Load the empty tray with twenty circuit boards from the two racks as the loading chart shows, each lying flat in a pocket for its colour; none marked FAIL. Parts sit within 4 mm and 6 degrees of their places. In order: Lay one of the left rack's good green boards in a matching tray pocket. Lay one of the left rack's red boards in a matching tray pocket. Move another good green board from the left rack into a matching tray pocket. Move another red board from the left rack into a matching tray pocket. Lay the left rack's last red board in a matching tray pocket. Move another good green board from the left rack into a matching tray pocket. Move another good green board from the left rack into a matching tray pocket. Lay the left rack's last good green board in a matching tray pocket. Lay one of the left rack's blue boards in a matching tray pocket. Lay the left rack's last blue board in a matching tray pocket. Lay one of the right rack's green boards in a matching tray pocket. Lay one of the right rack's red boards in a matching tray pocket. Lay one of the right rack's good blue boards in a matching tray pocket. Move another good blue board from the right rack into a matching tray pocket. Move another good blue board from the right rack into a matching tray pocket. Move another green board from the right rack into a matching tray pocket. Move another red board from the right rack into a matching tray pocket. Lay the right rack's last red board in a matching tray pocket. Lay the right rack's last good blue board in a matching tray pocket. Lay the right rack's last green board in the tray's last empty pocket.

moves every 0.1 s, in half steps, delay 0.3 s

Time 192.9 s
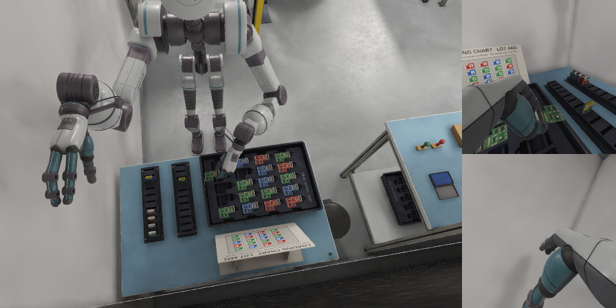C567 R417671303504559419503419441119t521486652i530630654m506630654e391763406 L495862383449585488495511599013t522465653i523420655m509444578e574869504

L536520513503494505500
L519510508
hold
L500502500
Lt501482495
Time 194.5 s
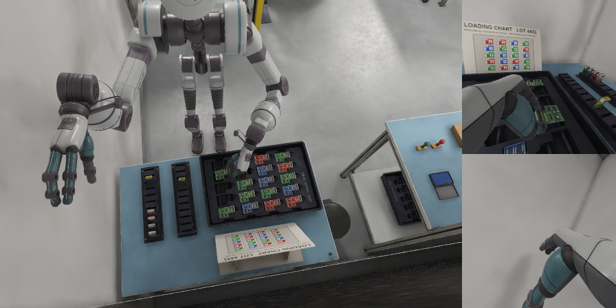C567 R417671303503559419503419441119t521486652i530630654m506630654e391762406 L507873389441580491485500599013t521465653i523420655m509444578e578869520

L498510502
hold
L500500500
hold
L500500500502500500500
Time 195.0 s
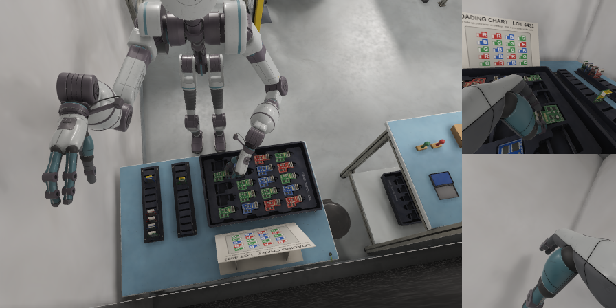C567 R417671303503559419503419441119t521486652i530630654m506630654e391762406 L505880388440579492487500599013t521465653i523420655m509444578e577870521

hold
hold
L500502500t502486497i502514496
Lt501495499i501505499
Lt500501500i500499500
hold
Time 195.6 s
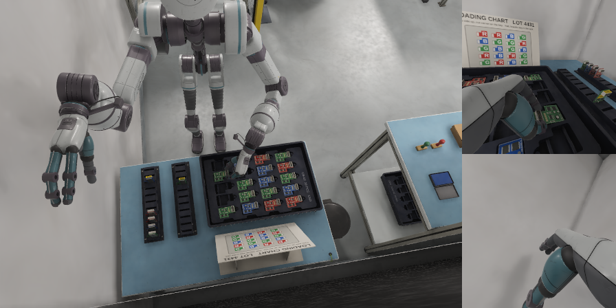C567 R417671303503559419503419441119t521486652i530630654m506630654e391763406 L505880389440579493487499599013t521465653i523420655m509444578e577870521

L500498500t500501500
L500494500i500500499
L500482500t500503500i499498500
L498470500t500507500i499492500m500501504
L489450494497504495500t500507500i499492500m500502509
